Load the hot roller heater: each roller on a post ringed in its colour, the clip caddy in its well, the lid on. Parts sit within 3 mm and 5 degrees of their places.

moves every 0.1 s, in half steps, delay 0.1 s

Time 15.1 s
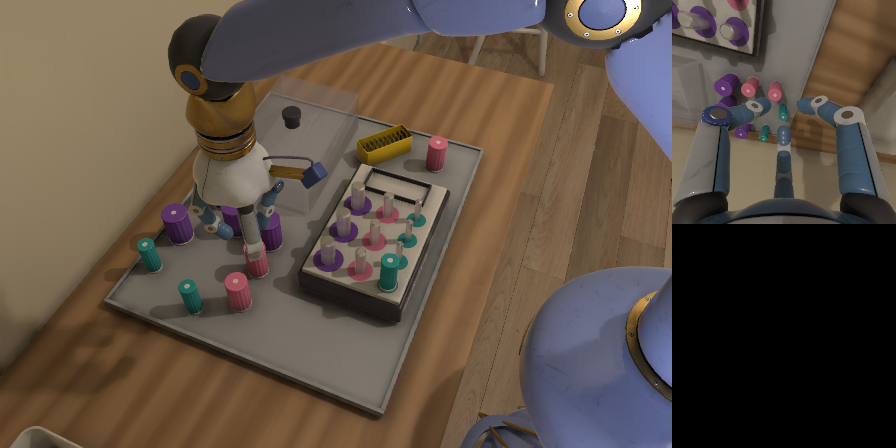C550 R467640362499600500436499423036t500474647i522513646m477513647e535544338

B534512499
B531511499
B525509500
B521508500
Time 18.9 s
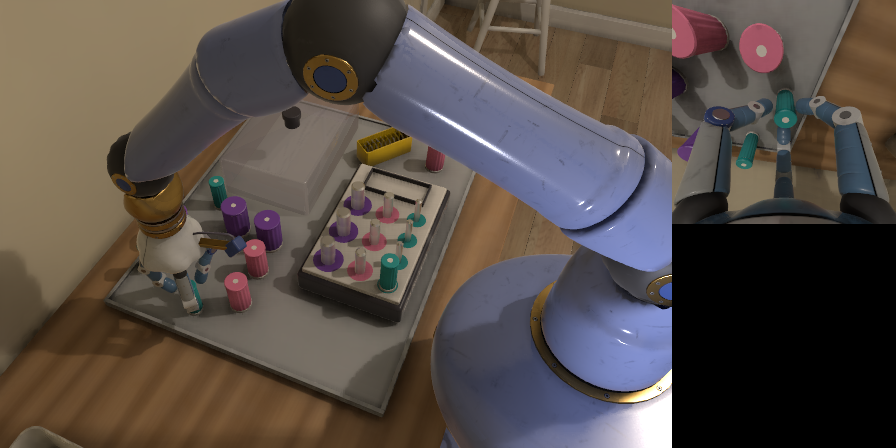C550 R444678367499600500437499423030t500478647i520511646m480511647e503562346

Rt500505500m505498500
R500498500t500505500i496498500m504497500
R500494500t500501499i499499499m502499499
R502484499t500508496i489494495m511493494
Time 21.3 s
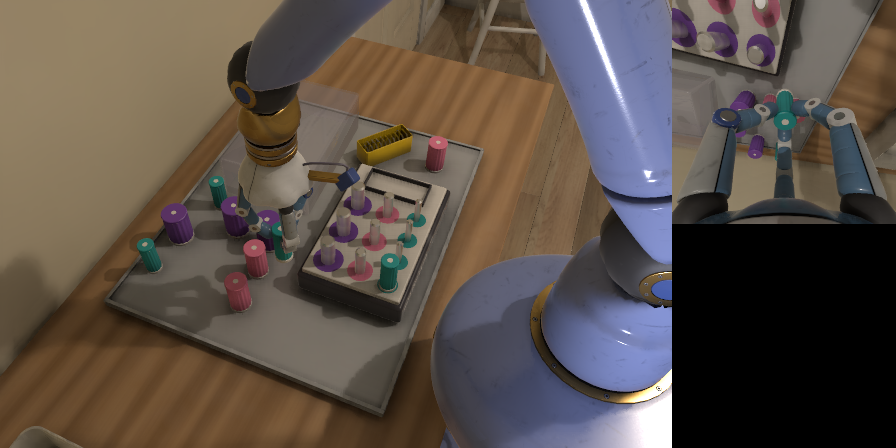C550 R486653374498600500437499423019t500484646i516509646m485509646e537530346

R607478521
R606480519
R601486517i474487483m523484484
R592496518
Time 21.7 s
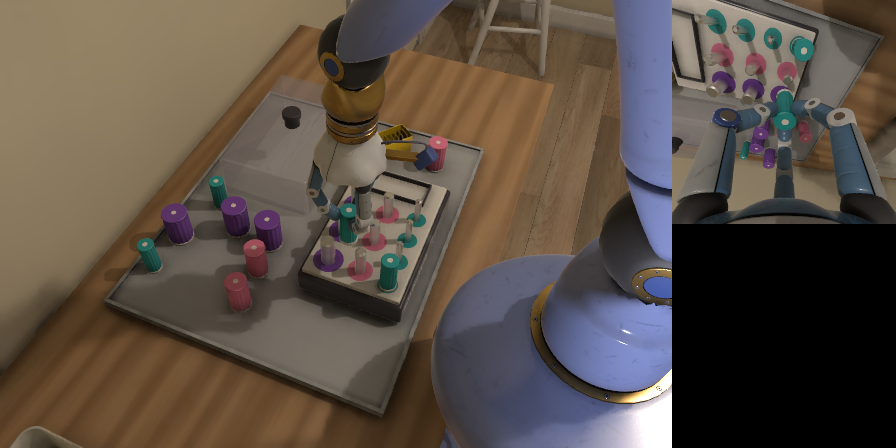C550 R509649378498600500437499423019t500484646i516509646m485509646e552524344

R567508513
R538516507
R517516502
R506508499
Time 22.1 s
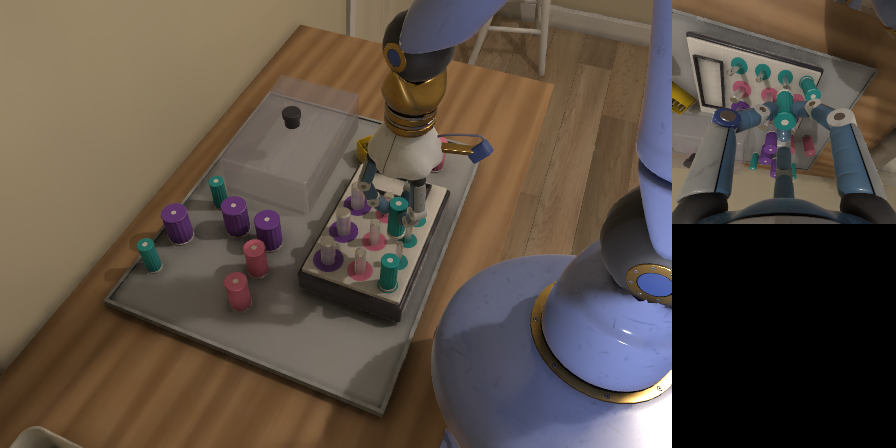C550 R521651380499600499437499423019t500484646i515510645m485509646e555523345

hold
hold
hold
R503508496i476486484m525486484
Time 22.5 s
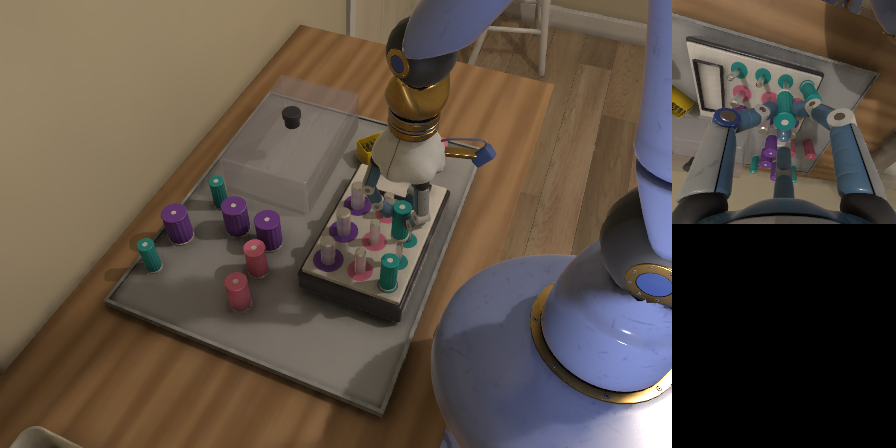C550 R522651380499600500437499423019t500484646i515510645m485509646e555523345

R503518494
R502524495501500502500
R501526497
R502534499
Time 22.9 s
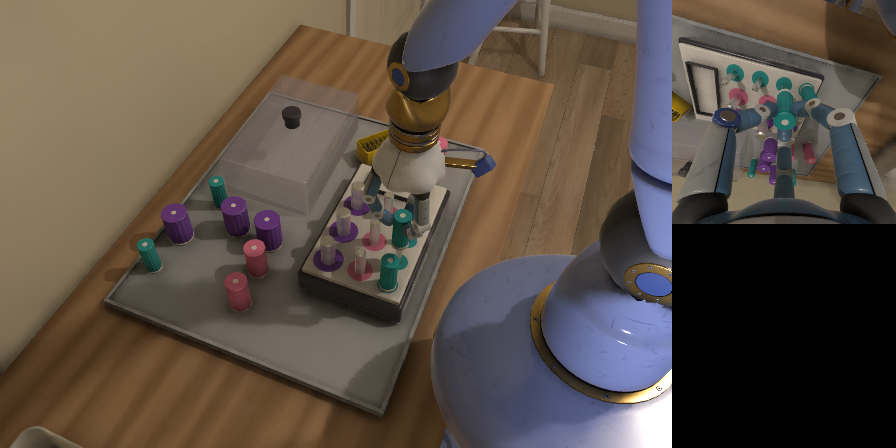C550 R522656379499600500437499423019t500484646i516509646m485509646e552524347

R499540498e461516521
R499540498
R502536499
R502526499
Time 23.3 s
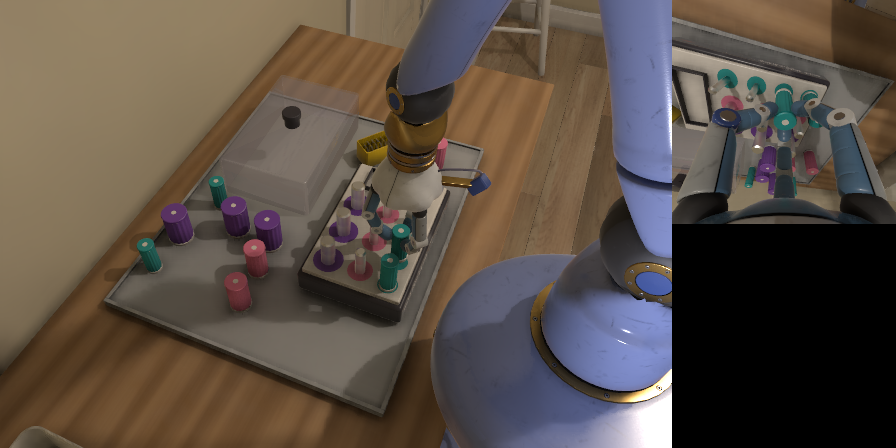C550 R522665379499600500437499423019t500484646i516509646m485509646e544528352

R499514498
R501506497
hold
hold
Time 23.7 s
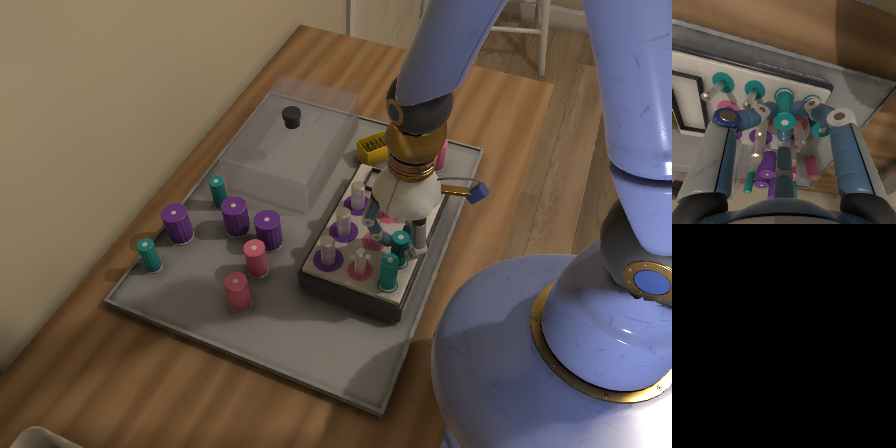C550 R522667379498600500437499423019t500484646i516509645m485509646e543529354

R498502496t500514493i481490489m519488489
Rt500505498i493496497m507496497
Rt500499500i500501500m500501500
R499498498i501501500m499501500
R499488498t500499500i502502500m499502500
R496474497t500499500m499502500
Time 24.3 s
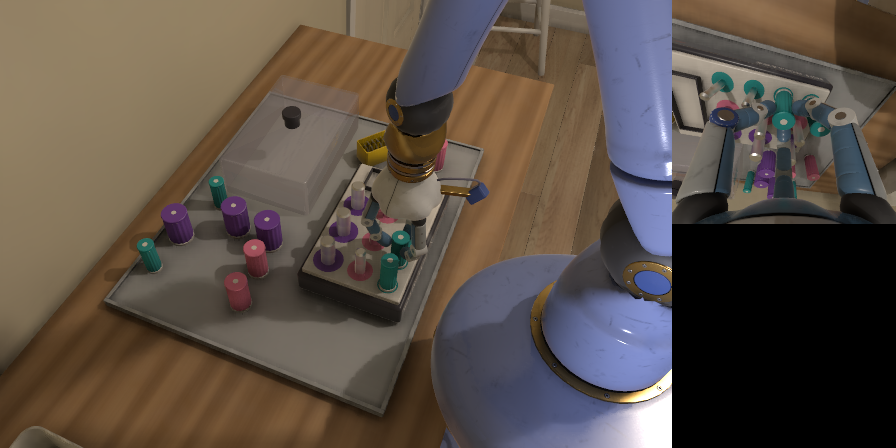C550 R522666379498600500437499423024t500480647i517510646m483510646e543529353

R487460498t500496499i504503500m496503500
R470456496500502500500t500495499
R445468492t500496499i503502501
R423482485499502498500t500498500m498501500
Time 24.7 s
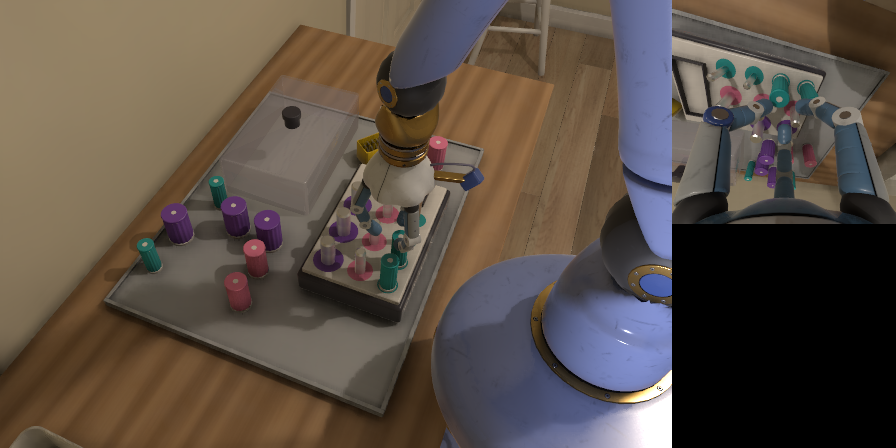C550 R515658378498600500436499423033t500475646i521512646m480513646e546526347

R406498483499502498500
R398510485500504500500t500500501m499500500
R398514485
R398512485499504503500
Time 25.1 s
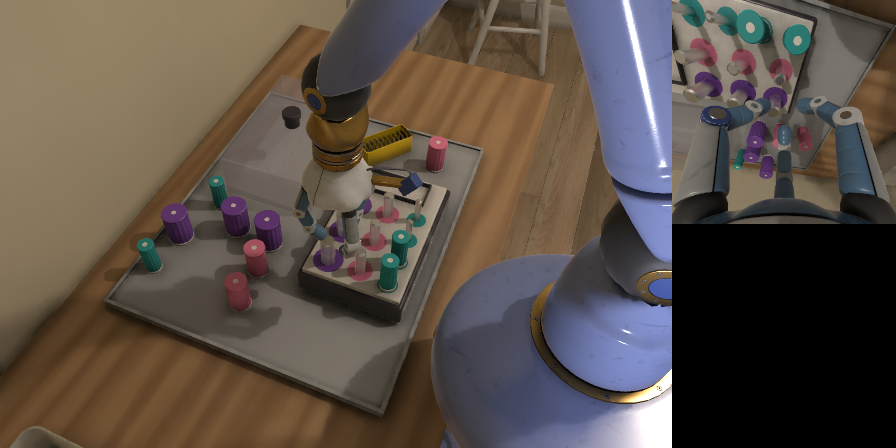C550 R494659375500600500434500425035t500474647i522513647m478513646e534531346

R402512483499504503500
R401516482499504503500e440540487
R403524481501504502500
R409530480
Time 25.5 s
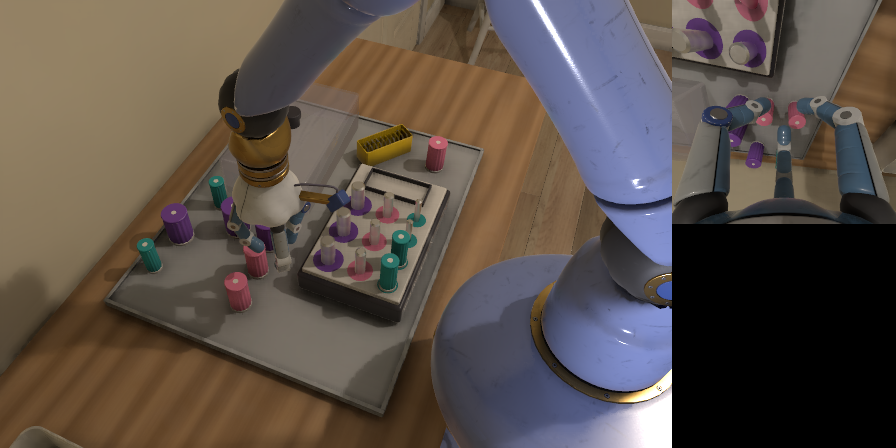C550 R473662371500600500432500427035t500474647i522513647m478513646e521540343

R433532487501502502500
R462532493
R483522498499500503500
R496510500
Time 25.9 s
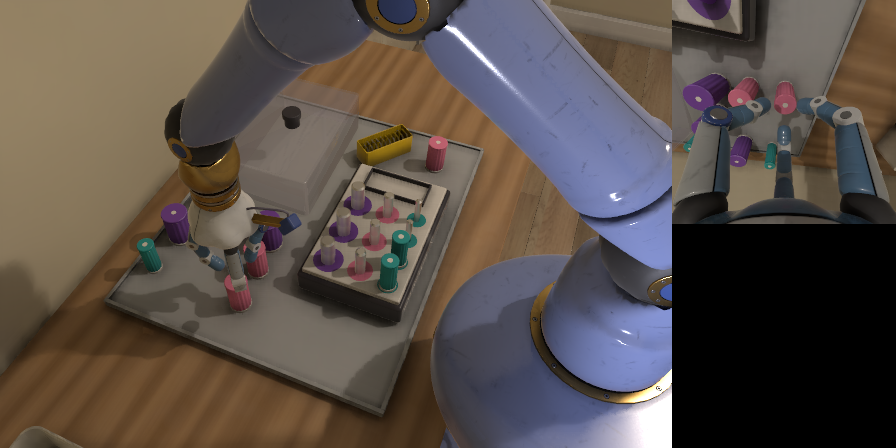C550 R463669369500600500431500427035t500474647i522513647m478513646e513547343

hold
hold
hold
R496506502t500495500i505503500m495503500
R495514503
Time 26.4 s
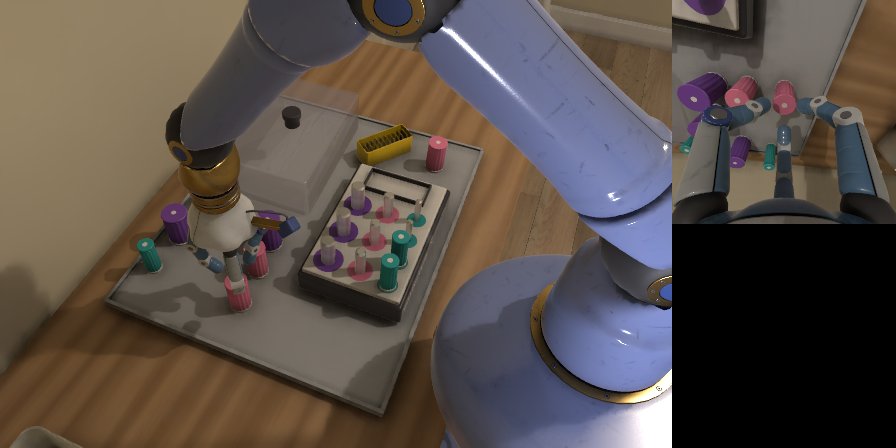C550 R463669369499600500432499427035t500474647i522513647m478513646e513548344

R496526502
R497536499i502501500m498501500
R499534498
R501526497
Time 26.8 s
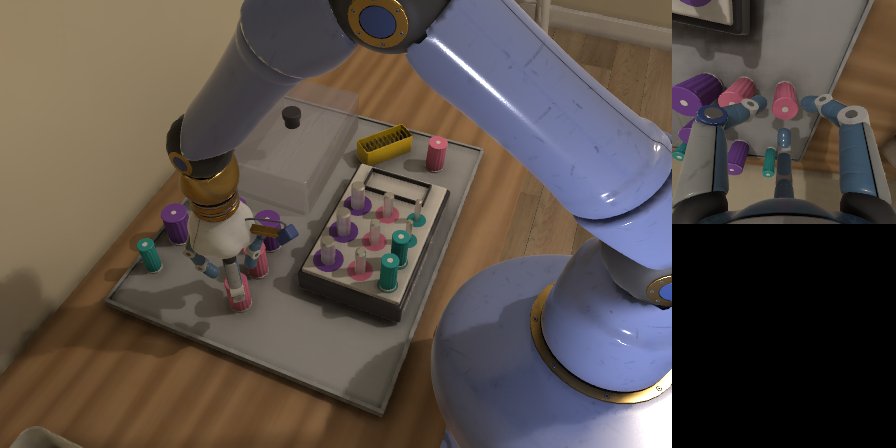C550 R462675369499600500431499427045t500469647i526516647m474516646e510552345

R502514499
hold
R500500500
hold
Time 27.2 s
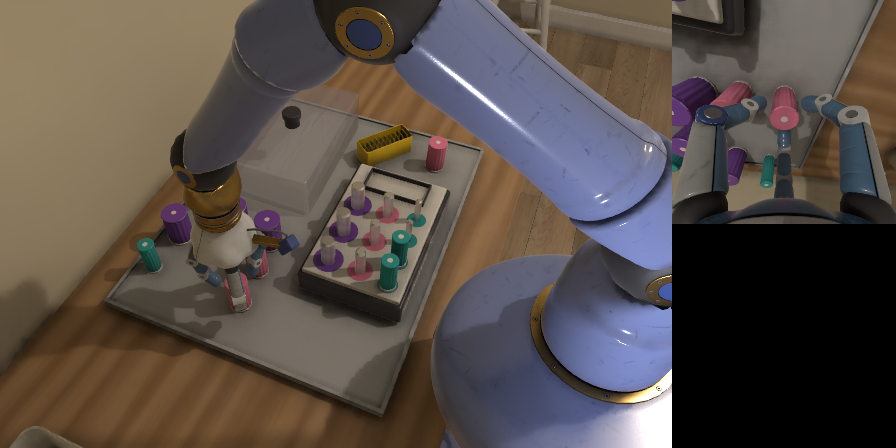C550 R462678369499600500431499427045t500469647i526516647m474516647e509553345

Rt500503500i498498500m502498500
R501500502t500506500i496497500m504497500
R504500503i496497500
R504502503t500506500i495497500m504498500
Rt500506500i495498500m504498500
Rt500506500i495498500m504498500
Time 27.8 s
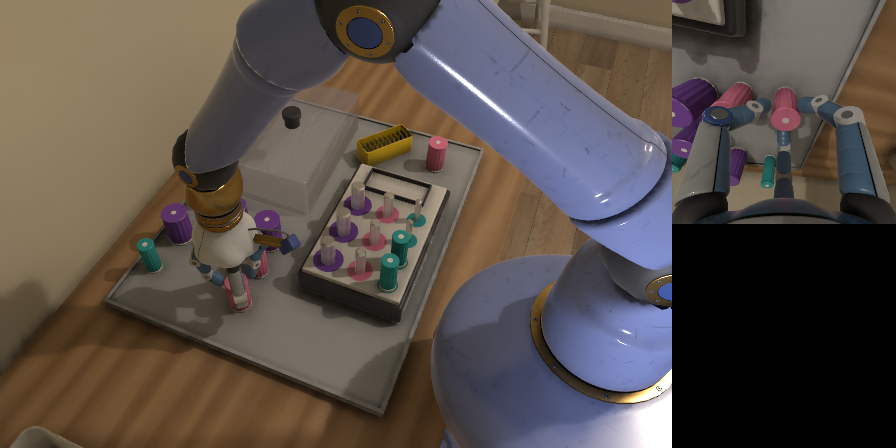C550 R462678369499600500432499427034t500476647i522512647m478513647e509553346

R498498501t500506500i495497500m504498500
R500496500t500505497i494496497m506497497
R502494499t500512494i484490491m516490492
R502484499t500519489i475485483m525485484
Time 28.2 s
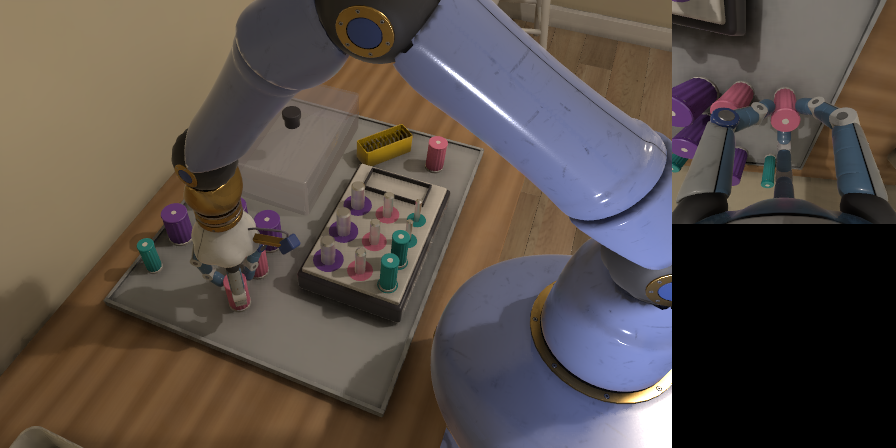C550 R462678369499600500432499427029t500480647i520512647m479512647e509552346

R500474500t500521489i474485483m526485484
R501464502
R501458502
R500470500
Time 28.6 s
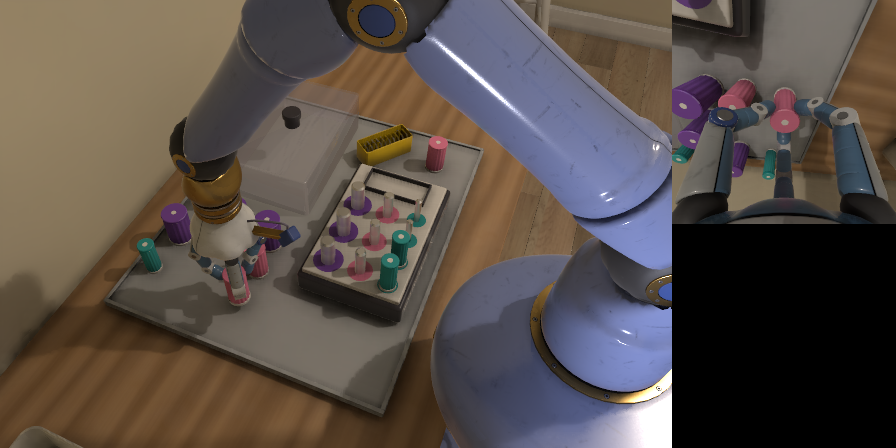C550 R462672369499600500432499427027t500480646i519511646m480511646e513548345

hold
hold
hold
R508488502
